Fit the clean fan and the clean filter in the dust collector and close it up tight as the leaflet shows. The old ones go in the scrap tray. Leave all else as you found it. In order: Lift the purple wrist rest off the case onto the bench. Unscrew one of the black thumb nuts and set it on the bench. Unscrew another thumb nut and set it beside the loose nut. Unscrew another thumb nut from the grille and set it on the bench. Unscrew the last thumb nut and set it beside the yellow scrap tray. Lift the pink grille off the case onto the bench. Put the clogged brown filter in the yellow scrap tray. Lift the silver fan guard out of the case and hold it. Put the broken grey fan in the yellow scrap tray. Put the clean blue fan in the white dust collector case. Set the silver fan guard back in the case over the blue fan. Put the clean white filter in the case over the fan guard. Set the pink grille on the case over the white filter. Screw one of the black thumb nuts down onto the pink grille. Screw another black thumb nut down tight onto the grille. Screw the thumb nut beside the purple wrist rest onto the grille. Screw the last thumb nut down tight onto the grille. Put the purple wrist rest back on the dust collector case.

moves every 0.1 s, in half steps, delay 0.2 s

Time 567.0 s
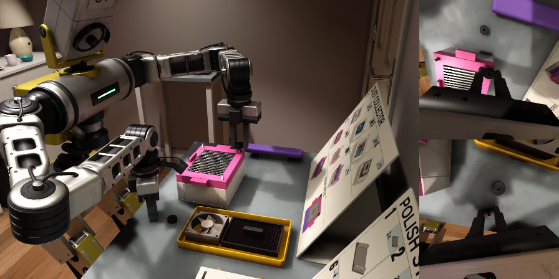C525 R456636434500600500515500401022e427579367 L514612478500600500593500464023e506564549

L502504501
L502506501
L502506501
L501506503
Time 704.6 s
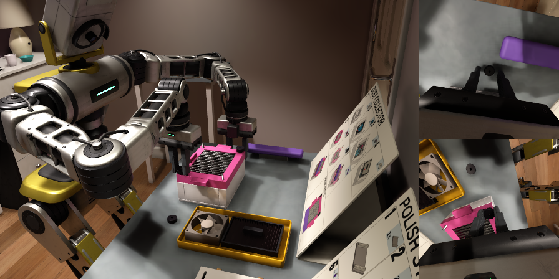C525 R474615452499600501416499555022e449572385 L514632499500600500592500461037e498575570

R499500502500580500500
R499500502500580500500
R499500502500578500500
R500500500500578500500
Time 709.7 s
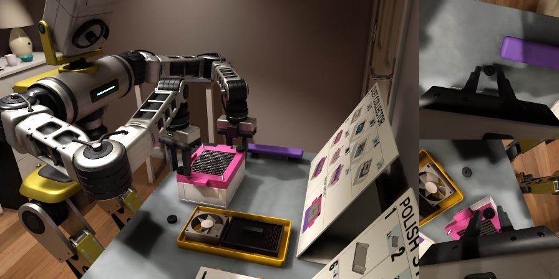C525 R474615452499600501417499556035e449572385 L514632500500600500592500461037e498575570

R500500500500438500500
R500500500500438500500
R500500500500440500500
R500500500500450500500
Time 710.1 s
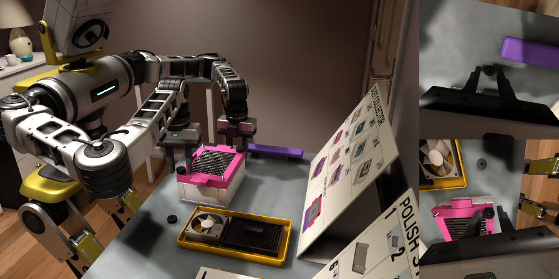C525 R474615452499600501401499512035e449572385 L514632500500600500592500461037e498575570

R501500498500472500500
hold
hold
hold
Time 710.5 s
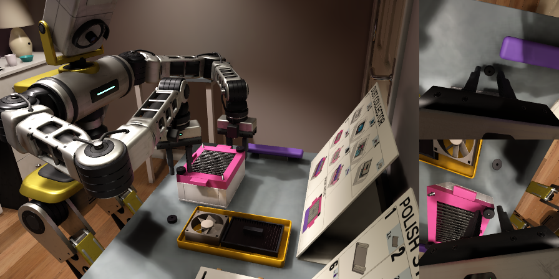C525 R474615452499600500403499477035e449572385 L514632500500600500592500461037e498575570

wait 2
R501500503
hold
R500500500
hold
R500500500500500500496
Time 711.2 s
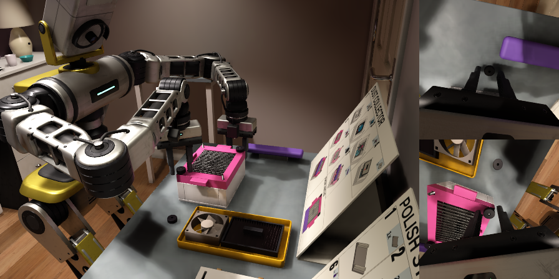C525 R474615452499600500403499477035e450572386 L514632500500600500592500461037e498575570

hold
R500500500500500500496
hold
R500500500500500500496
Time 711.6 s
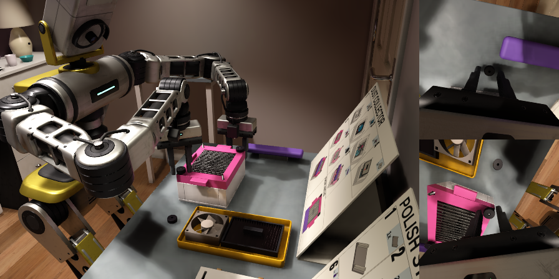C525 R474615452499600500403499477026e450572386 L514632500500600500592500461037e498575570

hold
R500500500500500500496
hold
R500500500500500500496
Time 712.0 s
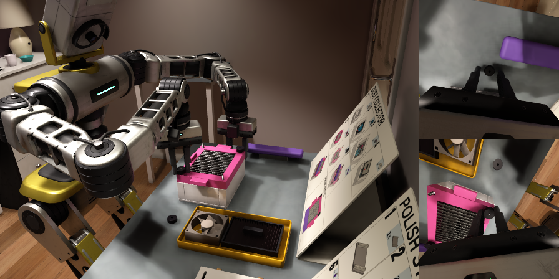C525 R474615452499600500403499477022e450572385 L514632500500600500592500461037e498575570

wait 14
R500500500500512500500
R500500500500542500500
R500500500500568500500
R500500500500578500500
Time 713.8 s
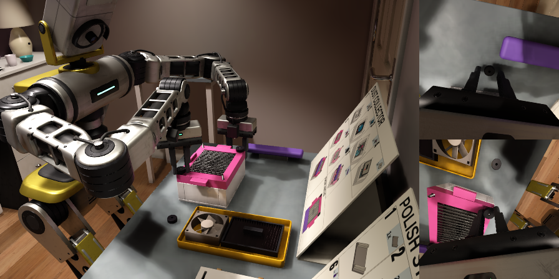C525 R474615452499600500401499485022e450572386 L514632500500600500592500461037e498575570

R500500500500580500500
R500500500500580500500
R500500500500580500500
R500500500500578500500
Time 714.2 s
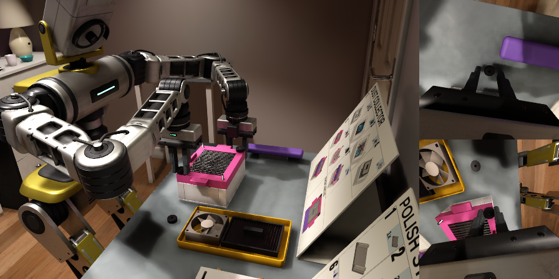C525 R474615452499600501409499542022e449572385 L514632500500600500592500461037e498575570

R500500500500578500500
R500500500500580500500
R500500500500580500500
R500500500499578502500
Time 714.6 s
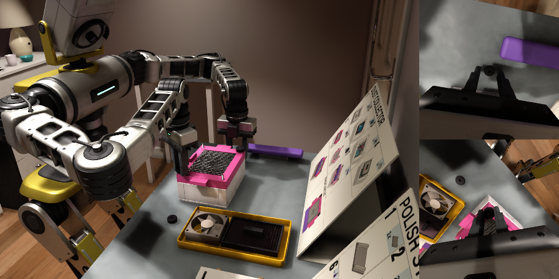C525 R474615452500600502448498586022e449573385 L514632500500600500592500461037e498575570

R500500500499578502500
R500500500500580500500
R500500500500580500500
R500500500500580500500
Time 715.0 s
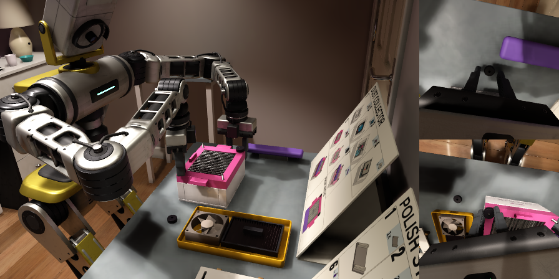C525 R474615452500600501505499600022e449573385 L514632500500600500592500461037e498575570

R500500500500578500500
R500500500500578500500
R500500500499580502500
R500500500499580502500
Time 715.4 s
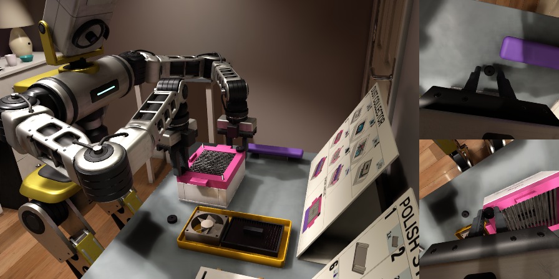C525 R474615452501600501560499580022e449573385 L514632500500600500592500461037e498575570

R500500500500580500500
R500500500500566500500
R500500500500536500500
hold
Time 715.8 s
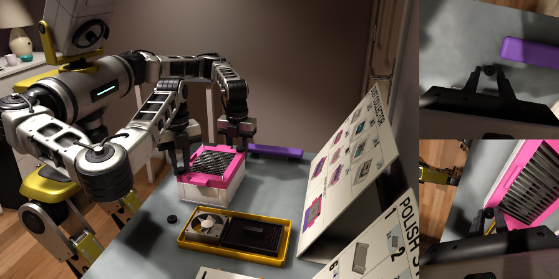C525 R474615452501600500595499532022e449574385 L514632500500600500592500461037e498575570

hold
R500500500500500500515
R500500500500500500513
hold
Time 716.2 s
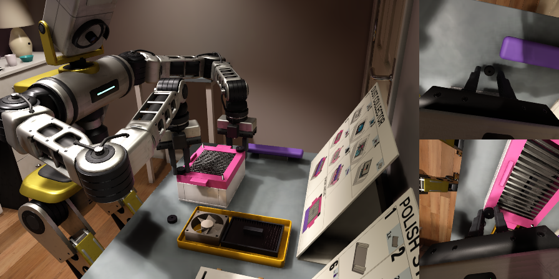C525 R474615452501600500597499523022e449574386 L514632500500600500592500461037e498575570

hold
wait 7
R500500500500490500500
R500500500500466500500
R500500500500446500500
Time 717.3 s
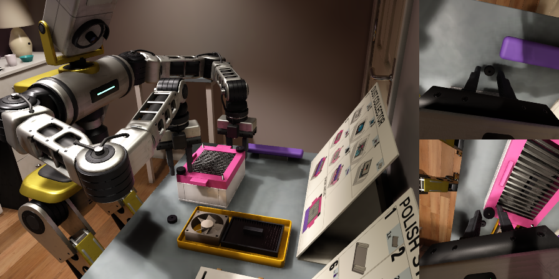C525 R474615452501600500597499524035e449574386 L514632500500600500592500461037e498575570

R500500500500440500500
R500500500500440500500
R500500500500440500500
R500500500500438500500
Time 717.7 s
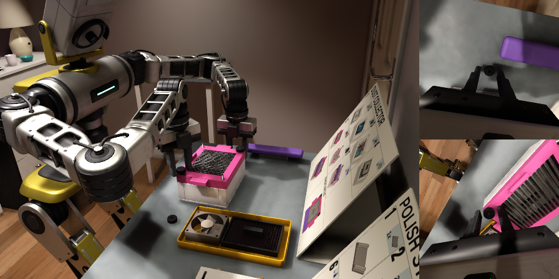C525 R474615452501600501581499559035e449574385 L514632500500600500592500461037e498575570

R500500500500438500500
R502500501500438500500
R500500500500438500500
R500500500500440500500
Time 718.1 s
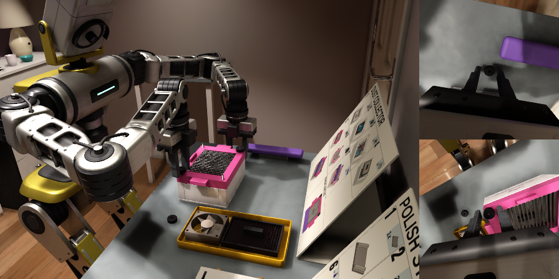C525 R474615452500600501546499589035e449573385 L514632500500600500592500461037e498575570

R500500500500440500500
R500500500500438500500
R497500501500438500500
R497500501502438501500
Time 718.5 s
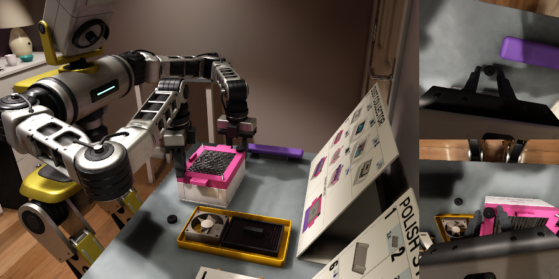C525 R474615452500600501501499600035e449573385 L514632500500600500592500461037e498575570

R500500500502438501500
R501500498501440498500
R500500500501440498500
R500500500500438500500
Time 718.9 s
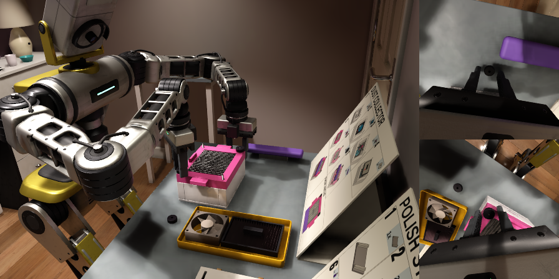C525 R474615452499600501456498590035e449573385 L514632500500600500592500461037e498575570

R500500500500438500500
R500500500500440500500
R500500500500440500500
R500500500500438500500
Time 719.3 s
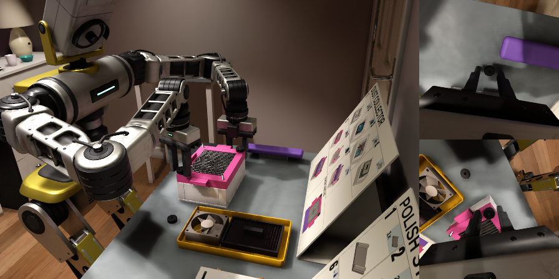C525 R474615452499600501420499560035e449573385 L514632500500600500592500461037e498575570

R500500500500438500500
R500500500500438500500
R500500500500438500500
R500500500500440500500
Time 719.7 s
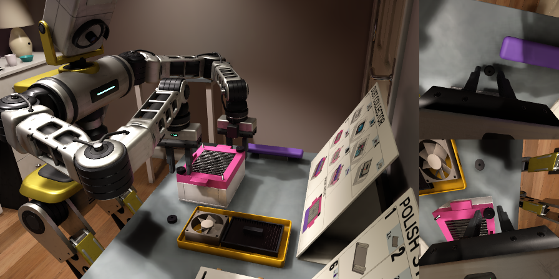C525 R474615452499600501402499518035e449572385 L514632500500600500592500461037e498575570

R500500500500450500500
R500500500500472500500
hold
hold
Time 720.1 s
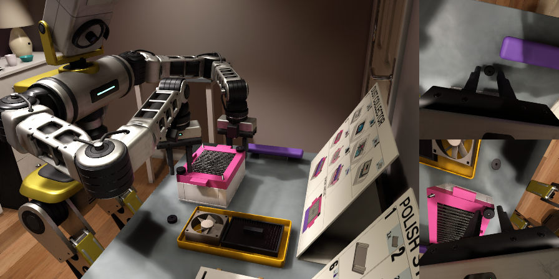C525 R474615452499600500402499478035e450572386 L514632500500600500592500461037e498575570

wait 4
R500500500500500500496
hold
R500500500500500500496
hold
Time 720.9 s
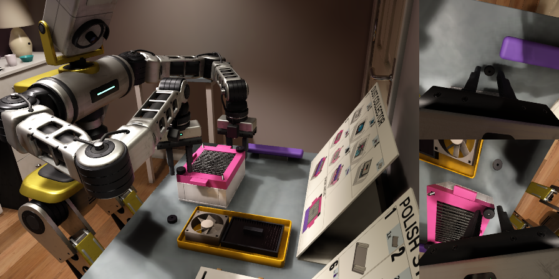C525 R474615452499600500403499477030e450572386 L514632500500600500592500461037e498575570

R500500500500500500496
hold
R500500500500500500496
hold
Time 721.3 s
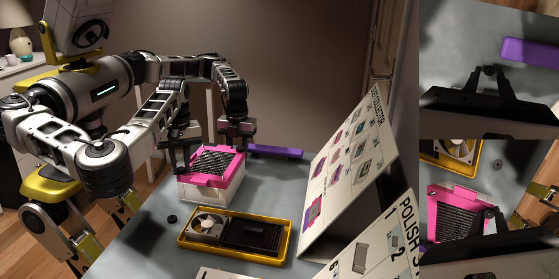C525 R474615452499600500403499477022e450572386 L514632500500600500592500461037e498575570

R500500500500500500496
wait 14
R500500500500512500500
R500500500500542500500
R500500500500568500500
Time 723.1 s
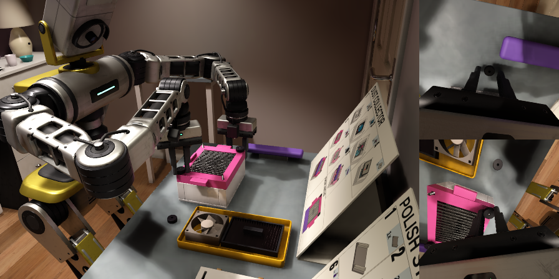C525 R474615452499600500402499478022e450572386 L514632500500600500592500461037e498575570

R500500500500578500500
R500500500500580500500
R500500500500580500500
R500500500500580500500
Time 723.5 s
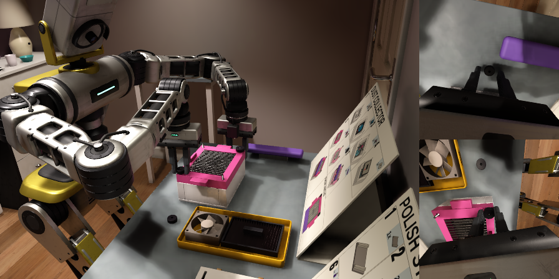C525 R474615452499600501404499527022e449572385 L514632500500600500592500461037e498575570

R500500500500580500500
R500500500500578500500
R500500500499578502500
R500500500499580502500
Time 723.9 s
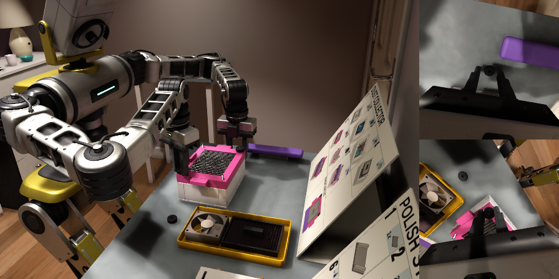C525 R474615452500600501436499577022e449573385 L514632500500600500592500461037e498575570

R500500500500580500500
R500500500500572500500
R500500500500552500500
R500500500500484500500
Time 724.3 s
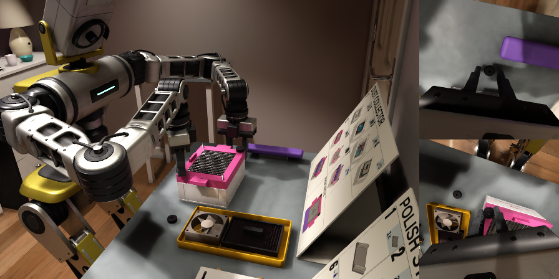C525 R474615452500600501489499599022e449573385 L514632500500600500592500461037e498575570

hold
hold
hold
hold
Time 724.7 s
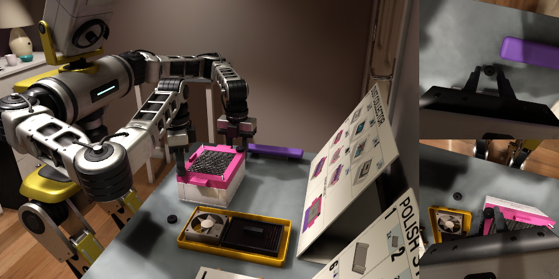C525 R474615452500600501488499599022e449573385 L514632500500600500592500461037e498575570

R500500500500500500515
R500500500500500500513
hold
hold
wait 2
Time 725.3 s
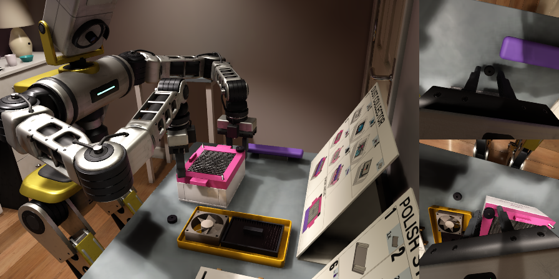C525 R474615452500600501488499599035e449573385 L514632500500600500592500461037e498575570

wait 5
R500500500500492500500
R500500500500470500500
R500500500500448500500
R500500500500440500500
R500500500500438500500
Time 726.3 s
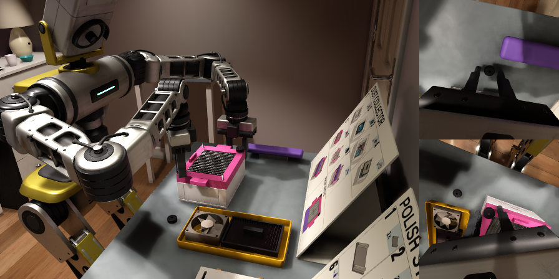C525 R474615452500600501473499596035e449573385 L514632500500600500592500461037e498575570

R500500500500438500500
R500500500500440500500
R499500502500440500500
R499500502500438500500
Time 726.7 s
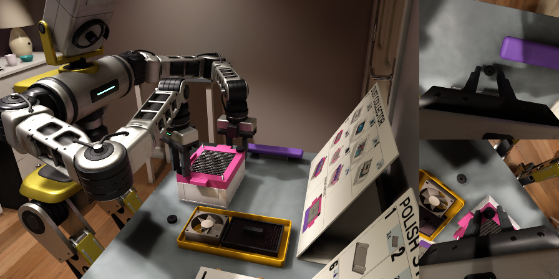C525 R474615452499600501433499574035e449573385 L514632500500600500592500461037e498575570

R498500499500446500500
R499500497500470500500
hold
hold
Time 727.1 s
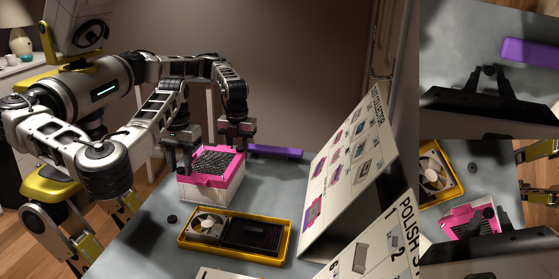C525 R474615452499600501409499541035e449573385 L514632500500600500592500461037e498575570

hold
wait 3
R500500500500500500496
hold
R500500500500500500496
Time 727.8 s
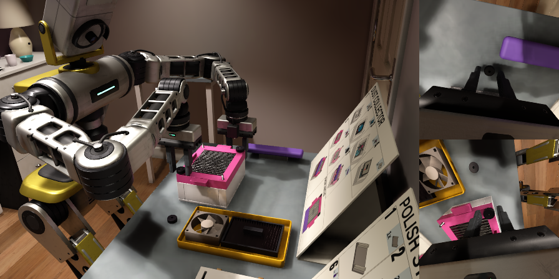C525 R474615452499600501408499540035e449572385 L514632500500600500592500461037e498575570

hold
R500500500500500500496
hold
R500500500500500500496
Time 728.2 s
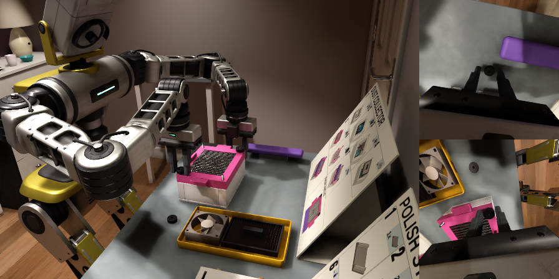C525 R474615452499600501408499540027e449572385 L514632500500600500592500461037e498575570

hold
R500500500500500500496
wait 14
R500500500500502500500
R499500502500510500500
R499500502500518500500
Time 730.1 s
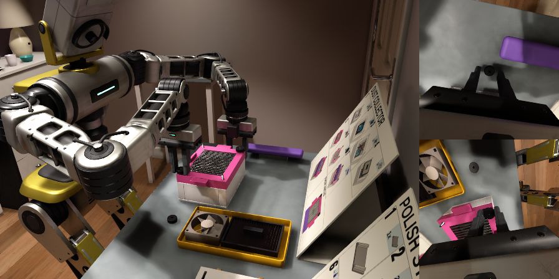C525 R474615452499600500408499540023e449572385 L514632500500600500592500461037e498575570

R500500500500520500500
R500500500502516501500
R500500500502510501505
R500500500500508500500
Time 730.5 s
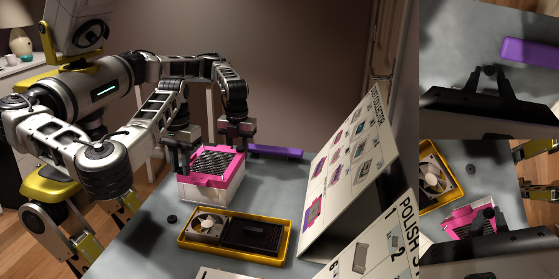C525 R474615452499600501414499550023e449573385 L514632500500600500592500461037e498575570

R500500500500508500500
R500500500500506500500
R500500500500506500500
R500500500500508500500
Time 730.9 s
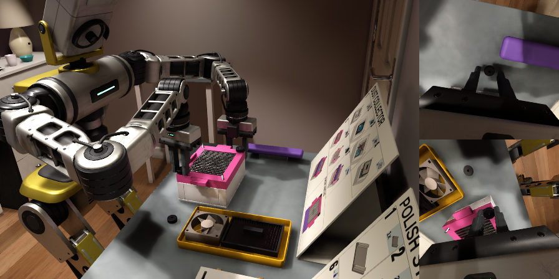C525 R474615452499600501417499556022e449573385 L514632500500600500592500461037e498575570

R500500500500508500500
R500500500500508500500
R500500500500514500500
R500500500499520502500
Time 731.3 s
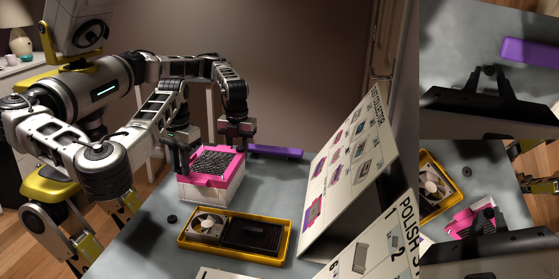C525 R474615452499600501420499560022e449573385 L514632500500600500592500461037e498575570

R500500500499522502500
R500500500500498500500
hold
hold
